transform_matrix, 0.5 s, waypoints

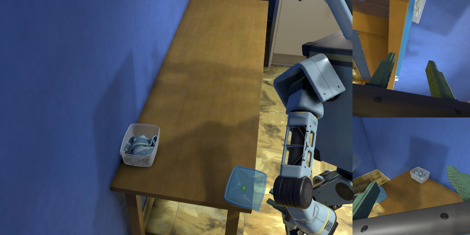R 465 -56 552, -6 98 -17, 98 9 18, 110. L 0 383 21, 94 33 2, -2 -1 100, 51. Camera -564 1149 1219, 63 -40 -66, -54 -84 -2
right matrix: -0.191 0.980 -0.059 0.465 0.152 0.089 0.984 -0.056 0.970 0.179 -0.166 0.552; gripper: 0.110
left matrix: -0.329 -0.018 0.944 0.000 0.944 -0.012 0.329 0.383 0.006 1.000 0.021 0.021; gripper: 0.051

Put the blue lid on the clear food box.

right matrix: -0.191 0.980 -0.059 0.465 0.152 0.089 0.984 -0.055 0.970 0.179 -0.166 0.552
left matrix: -0.337 -0.009 0.942 0.002 0.942 -0.006 0.337 0.384 0.002 1.000 0.010 0.002
